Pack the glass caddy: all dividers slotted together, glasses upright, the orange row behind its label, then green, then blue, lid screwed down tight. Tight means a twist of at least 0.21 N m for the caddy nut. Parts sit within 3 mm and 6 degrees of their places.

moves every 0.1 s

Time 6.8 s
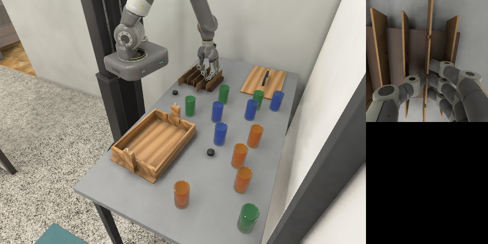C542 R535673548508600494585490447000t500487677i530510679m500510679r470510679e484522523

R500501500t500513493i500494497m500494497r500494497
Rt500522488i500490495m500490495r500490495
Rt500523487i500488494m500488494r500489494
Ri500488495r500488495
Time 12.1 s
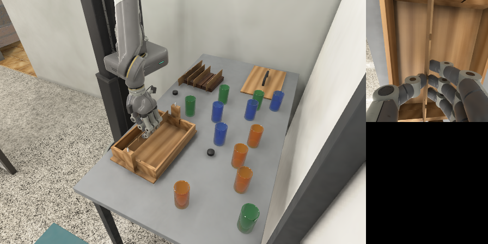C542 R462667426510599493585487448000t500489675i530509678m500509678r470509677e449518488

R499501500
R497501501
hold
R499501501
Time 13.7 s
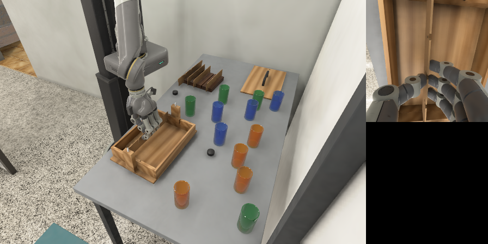C542 R462669426510599493585487449000t500489675i530509678m500509678r470509677e450519487

R501505500
R500510500
R500512500501500500500
R500511500
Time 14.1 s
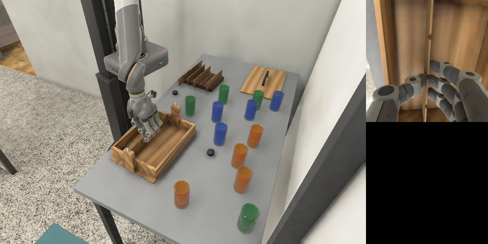C542 R462673426510599494585488448000t500489675i530509678m500509678r470509677e450521484

R500506500
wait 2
Rt500516493i500490496m500490496r500490496
Rt500505498i500497499m500497499r500497499
Rt500499500i500501500m500501500r500501500
R500501500t500498500i500502500m500502500r500502500
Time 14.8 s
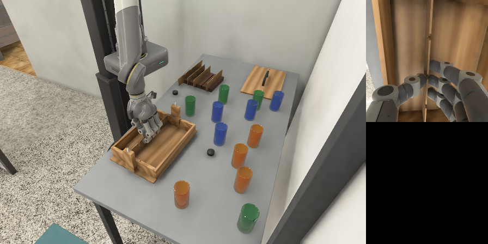C542 R462673426510599493585488448000t500487675i530510678m500511678r470511678e450521483

Rt500497500i500503500m500503500r500503500
Rt500496500i500504500m500504500r500504500
hold
Ri500503500m500503500r500503500
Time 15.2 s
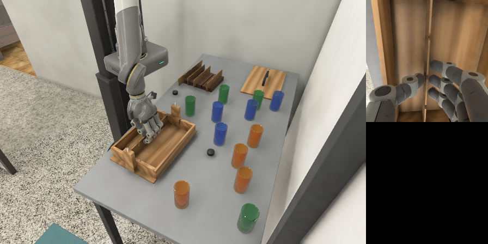C542 R462674426510599493585488448007t500484675i530514678m500514678r470514678e450521482

R500498500t500498500i500502500m500502500
R501489503i500502500
R503478509m500501500r500501500
R507470520t500499500
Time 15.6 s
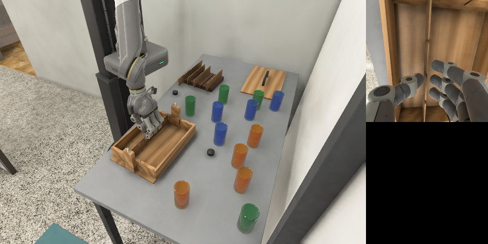C542 R463667429511599493585487448010t500482675i530516678m500516678r470516678e450519488

R512467529
R516468535
R519469537
R522470539
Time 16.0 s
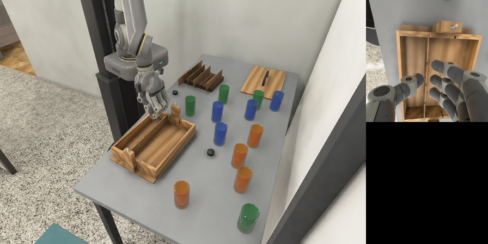C542 R469655442511599493585487448011t500482675i530516678m500516678r470516678e444511509

R525471540
R528474540
R530478539
R533483537
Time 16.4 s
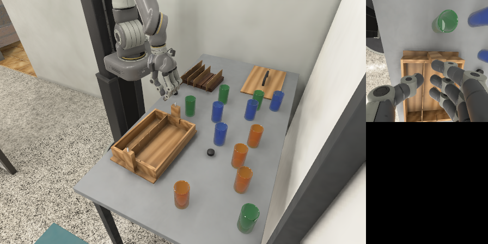C542 R483642462510599492585487448011t500482675i530516678m500516678r470516678e434510527

R536488536502500501500
R537490538
R537490539501500500500
R535491542
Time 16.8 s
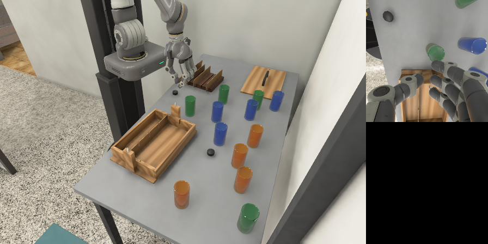C542 R498637479509599493585489448011t500482675i530516678m500516678r470516678e431510533

R534493543
R530493543
R525493545
R519492549e495501511
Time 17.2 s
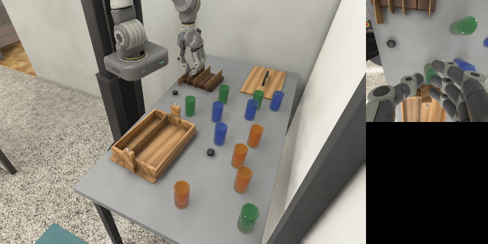C542 R510634498509599493585489448011t500482675i530516678m500516678r470516678e430510535

R516492552e493502512
R512492554
R507492555502500500500
R504492554
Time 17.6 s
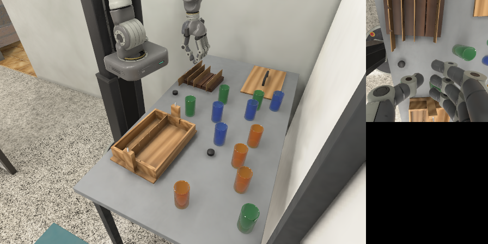C542 R514631522509599493585489448011t500482675i530516678m500516678r470516678e425511540

R504492554
R502492553
R499493553e495500497
R496498553e500499493
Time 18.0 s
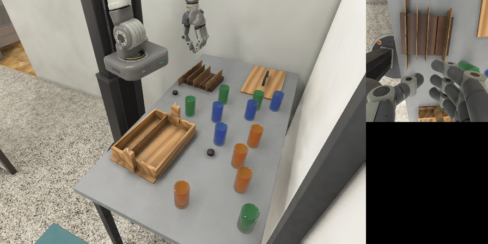C542 R514628545509599493584489448011t500482675i530516678m500516678r470516678e422512542

R496504552
R496517547
R497530540501500501500
R499537528
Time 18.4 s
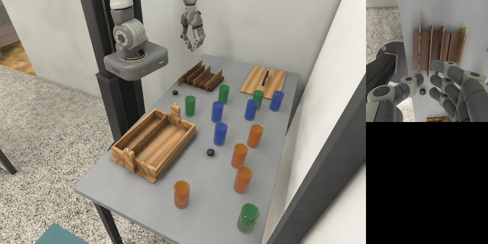C542 R512635562508599493585489448011t500482675i530516678m500516678r470516678e431510538

R501538519
R501539514
R502542510e561509478
R502543507502500499500e557513489
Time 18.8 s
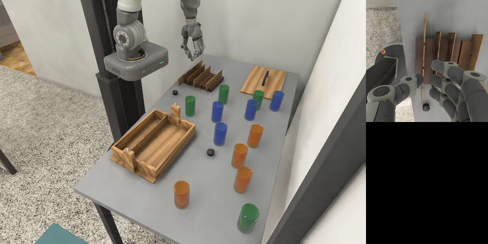C542 R513655569508599493585490448011t500482675i530516678m500516678r470516678e457512527

R501536505e544512496
R500526502501500500500e529510500
R499514500e514505501
hold
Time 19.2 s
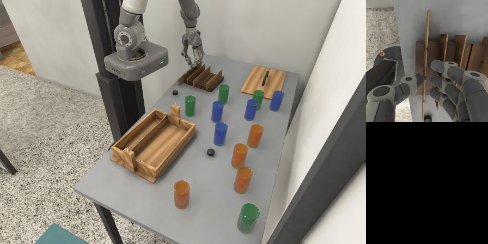C542 R513664570507600494585491447011t500482675i530516678m500516678r470516678e472516526

hold
hold
R500507499
R499513499
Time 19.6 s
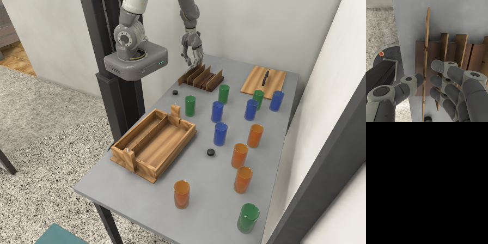C542 R513666569508600494585491447011t500482675i530516678m500516678r470516678e473517527

R499514500
R499513501
R499512500
R500510500t500503500i500496500m500496500r500496500
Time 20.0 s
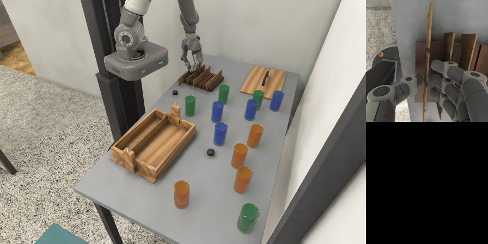C542 R513672569507600494584491447011t500482675i530516678m500516678r470516678e479519528

R500506500t500504500i500495500
R500503501i500495500m500495500r500495500
Rt500504500i500495500m500495500r500495500
R500501500t500504500i500495500m500495500r500495500
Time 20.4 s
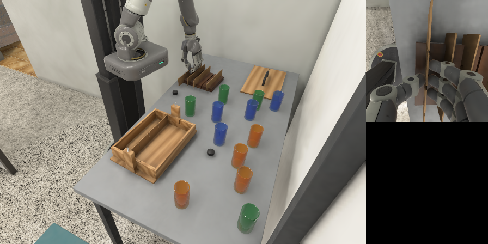C542 R513673570508600494584491447001t500486676i530510678m500510678r470510678e480520529

Rt500504500i500495500m500496500r500496500
Rt500507497i500496498m500497498r500497498
Rt500516492i500493496m500493496r500493496
R500501500t500523487i500489494m500489494r500489494
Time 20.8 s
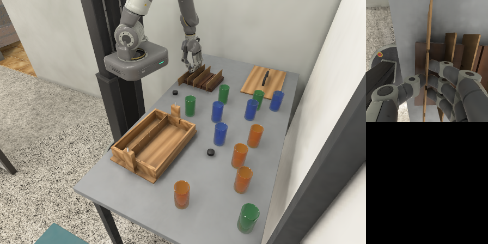C542 R513673570508600494584491447000t500488675i530509678m500509677r470509677e480520529

hold
Rt500521489i500488495m500488495r500488495e504502493
Re508504487
Re510505485
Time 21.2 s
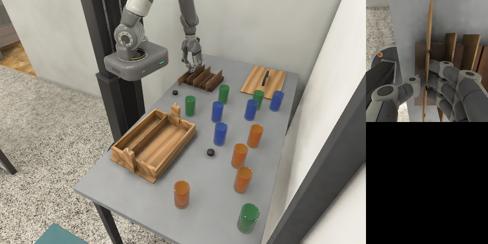C542 R513673570508600494584491447000t500488675i530509678m500509677r470509677e482521527

Re511506484
Re511507483
Re511508482
Re512509481
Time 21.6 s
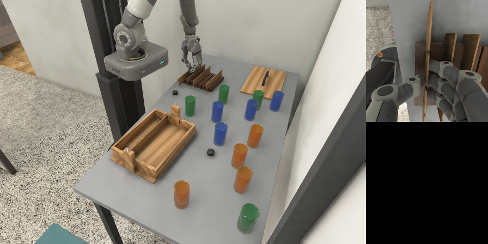C542 R513673570508600494584491447000t500488675i530509678m500509677r470509677e487524519

Re513510481
Re514511480
Re514513479
Re514515479
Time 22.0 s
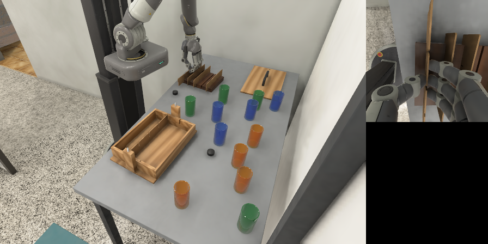C542 R513673570508600495584491447000t500488675i530509678m500509677r470509677e493529511

Re514516479
Re515518479
R500497500e511515480
R499487500e499505483
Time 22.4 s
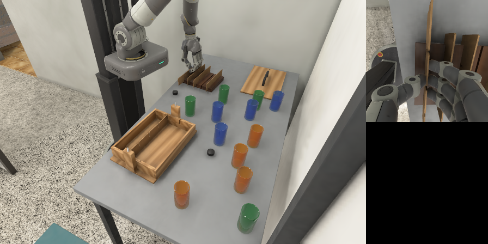C542 R513672570508600495584491447000t500488675i530509678m500509677r470509677e499536502

R499475498e487495482
R497466491e473488478
R496461485e463484474
R493460481e461487471
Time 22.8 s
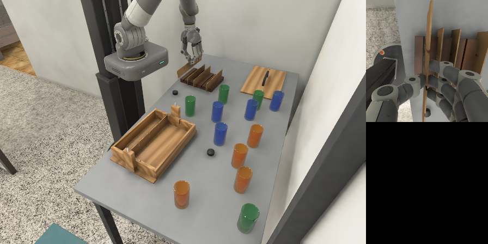C542 R512656565508600495584490447000t500488675i530509678m500509677r470509677e488532492

R492461480e469499463
R492460476499500501500e476515452
R493457471e472518450
R493457467e463512458
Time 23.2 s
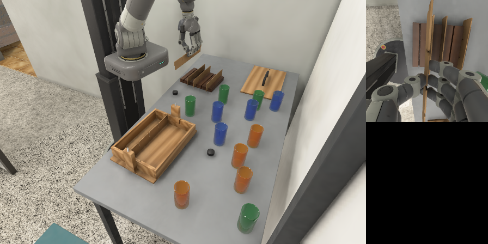C542 R509638554508600495584490447000t500488675i530509678m500509677r470509677e474536472

R493459466e459508467
R492464463e456510471
R491469457e453514472
R489479451498500501500e450518473
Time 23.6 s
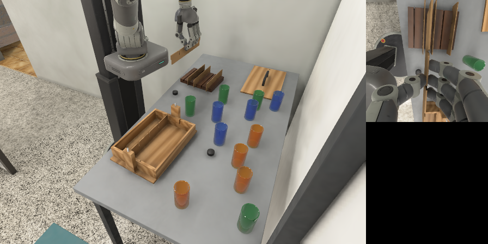C542 R506624539508600495584490447000t500488675i530509678m500509677r470509677e453541456

R489490447
R489500446
R488505445498499502500
R487507445
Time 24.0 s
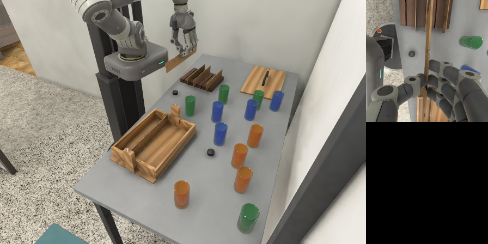C542 R500622512508600494585490448000t500488675i530509678m500509677r470509677e428552447

R488507447
R489507447e451518502
R490507446e452511509
R489507446e454504516
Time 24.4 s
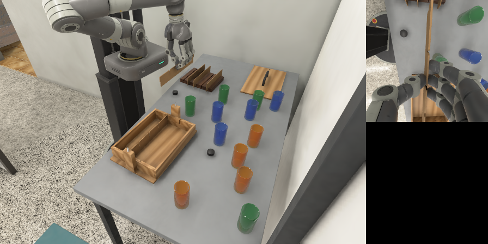C542 R495625489507600494585491448000t500488675i530509678m500509677r470509677e405560447

R487505448e459504517
R486505449e466506516
R487505448498500501500e472504515
R488505447e478502513
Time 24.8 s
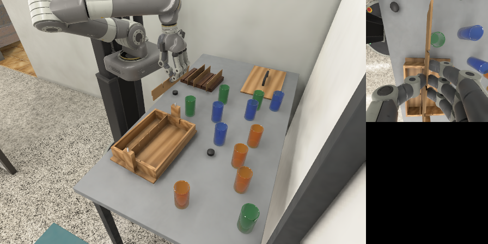C542 R489627466507600493585491448000t500488675i530509678m500509677r470509677e389563454

R490504447e484501510
R490505446e488501508
R489505447e491501507
R489508450e494502504
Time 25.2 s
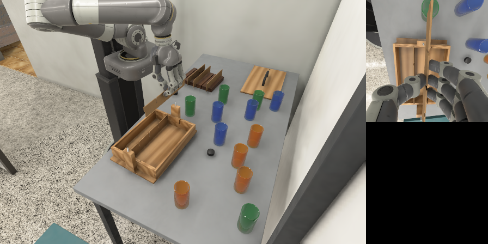C542 R485629443507600493585491448000t500488675i530509678m500509677r470509677e383564458

R490513451e496504500
R491524457498499500500e498510496
R492536464e498516493
R494544475498500501500i500487494r500489495e498519491
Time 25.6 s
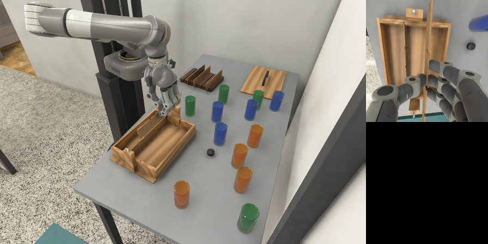C542 R481641426506600492585491449000t500488675i530509678m500509677r470509677e381569456

R497549485e500522489
R499542492e500520491
R499529496
R499516499
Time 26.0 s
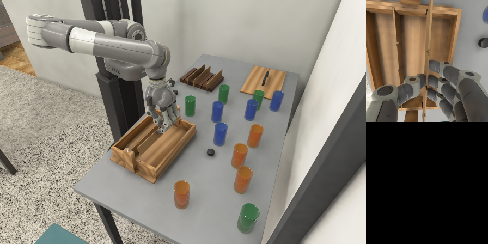C542 R480657422506599492585491449000t500488675i530509677m500509677r470509677e381577452

hold
hold
R501504501499499499500
R501508502
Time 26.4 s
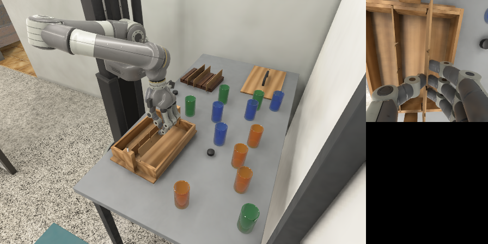C542 R480659422506599491586490450000t500488675i530509677m500509677r470509677e381578452

R500508502499500499500
R500507501
R501505502
R503503503
